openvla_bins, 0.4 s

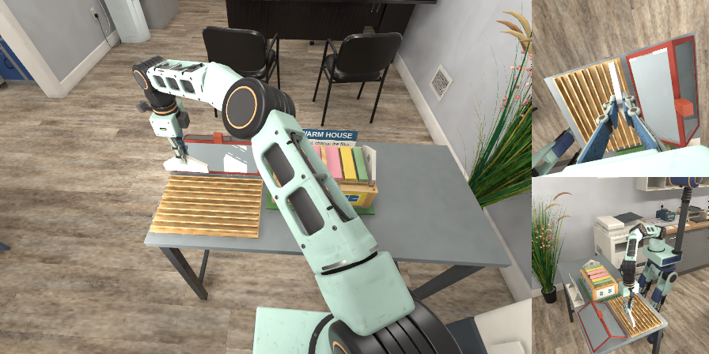R -268 -70 820, 0 62 78, 9 -78 62, 11. Base. Camera 731, 0 -63 -78

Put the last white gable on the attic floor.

150 109 104 128 159 166 0 128 128 128
